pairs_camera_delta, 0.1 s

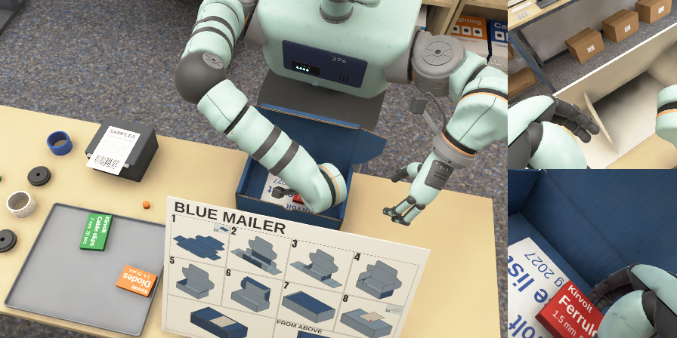R 130 54 1045, -3 57 82, 27 -79 55, 45, tips 14 10 105, 18 67 105, 3 67 105. L 233 43 790, -32 23 92, 25 -91 32, 47, tips 13 -9 104, 17 -69 106, 3 -69 105. Base. Camera 1717, 2 -54 -84

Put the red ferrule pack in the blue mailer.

R: position x=-1 y=+3 z=+5 rotation rx=-0.1 ry=+0.1 rz=+0.0 grip=-15 thumb thumb_x=+1 thumb_y=+15 thumb_z=-2 index index_x=+0 index_y=-9 index_z=-1 middle middle_x=+0 middle_y=-6 middle_z=-1 | L: position x=+0 y=+0 z=+0 grip=+1 thumb thumb_x=+0 thumb_y=+0 thumb_z=+0 index index_x=+0 index_y=+0 index_z=+0 middle middle_x=+0 middle_y=+0 middle_z=+0 | base forward=+0 left=+0 turn_left=+0.0
